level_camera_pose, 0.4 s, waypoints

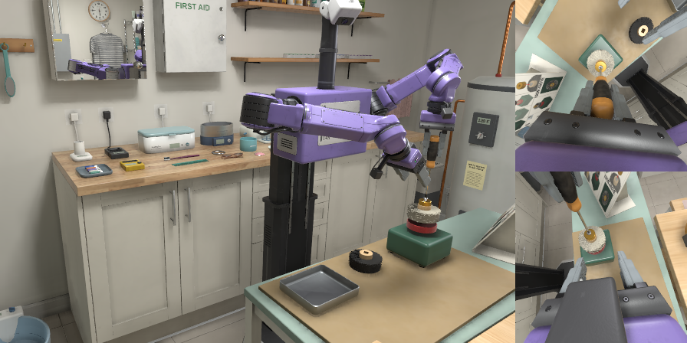R 461 349 1133, 58 71 40, 56 0 -83, 60. L 544 294 1232, 0 100 0, -94 0 34, 30. Base. Camera 657, 1 29 96, 100 -2 0
R615587533558571540556500417060 L636574558500600500406500534030 B500500500

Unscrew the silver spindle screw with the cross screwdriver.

L636575558499600500400499493021
